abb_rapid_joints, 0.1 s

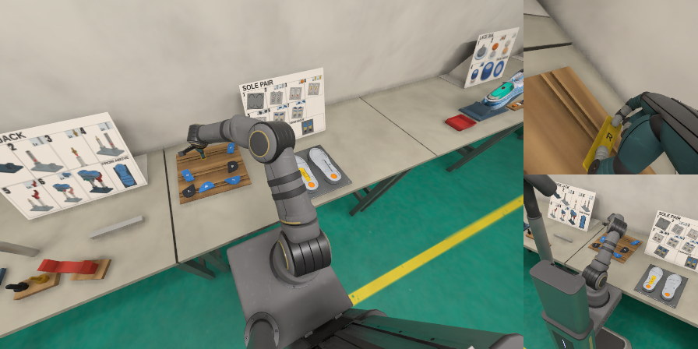R joints 7 46 37 83 -67 34 60, 614 173 49, 1 0 -100, 100 5 1, 19, tips 14 17 91, 14 60 91, 6 37 54. Torso joints 479. Base. Head -23 54. Camera 7 131 641, 54 -23 -81, -39 -92 0
MoveAbsJ [6.7,46.3,37.3,83.0,-67.1,34.1,59.8], vmax, fine, tool0;
g_MoveTo 19.3;
Set_thumb [14.0,16.7,90.7];
Set_index [14.2,60.5,91.5];
Set_middle [5.5,36.8,54.1];
Set_torso [479.2];
Set_base [0.0,0.0,0.0];
Set_head [-22.8,54.5];

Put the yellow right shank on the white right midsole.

MoveAbsJ [14.0,38.2,37.2,95.0,-66.1,28.5,60.2], vmax, fine, tool0;
g_MoveTo 4.7;
Set_thumb [14.2,20.3,89.3];
Set_index [14.9,55.1,89.9];
Set_middle [5.5,37.8,53.1];
Set_base [0.0,0.1,0.0];
